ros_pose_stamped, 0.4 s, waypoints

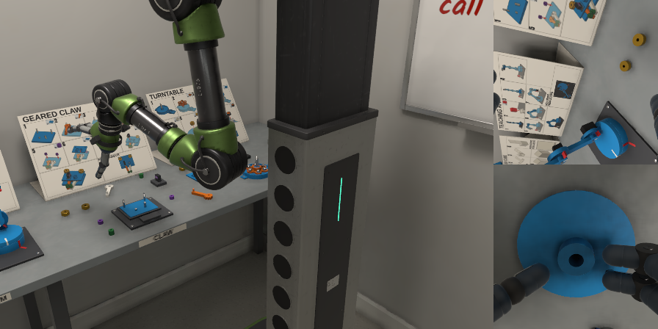R 489 -584 29, 0 0 -100, -25 97 0, 40, tips 0 -29 130, 12 28 131, -12 28 131. L 464 340 232, 80 21 -56, -54 -14 -83, 126, tips 0 75 145, 12 -74 147, -12 -74 147. Base. Camera -733 751 692, 70 -59 -39, -65 -76 -1
right_pose: {position: {x: 0.4893, y: -0.5839, z: 0.0286}, orientation: {x: 0.128, y: -0.992, z: 0.000, w: 0.002}}
right_gripper: {position: 0.0397}
right_thumb: {thumb_x: 0.0000, thumb_y: -0.0288, thumb_z: 0.1297}
right_index: {index_x: 0.0115, index_y: 0.0282, index_z: 0.1308}
right_middle: {middle_x: -0.0115, middle_y: 0.0278, middle_z: 0.1309}
left_pose: {position: {x: 0.4639, y: 0.3405, z: 0.2322}, orientation: {x: -0.699, y: 0.539, z: -0.286, w: 0.373}}
left_gripper: {position: 0.1261}
left_thumb: {thumb_x: 0.0000, thumb_y: 0.0752, thumb_z: 0.1454}
left_index: {index_x: 0.0115, index_y: -0.0741, index_z: 0.1465}
left_middle: {middle_x: -0.0115, middle_y: -0.0741, middle_z: 0.1465}
base: {forward: 0.0000, left: 0.0000, turn_left: 0.000}

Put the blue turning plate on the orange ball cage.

right_pose: {position: {x: 0.4903, y: -0.5876, z: 0.0100}, orientation: {x: 0.128, y: -0.992, z: 0.000, w: 0.002}}
right_gripper: {position: 0.0396}
right_thumb: {thumb_x: 0.0000, thumb_y: -0.0284, thumb_z: 0.1298}
right_index: {index_x: 0.0115, index_y: 0.0274, index_z: 0.1309}
right_middle: {middle_x: -0.0115, middle_y: 0.0275, middle_z: 0.1312}
base: {forward: -0.0002, left: 0.0000, turn_left: 0.000}
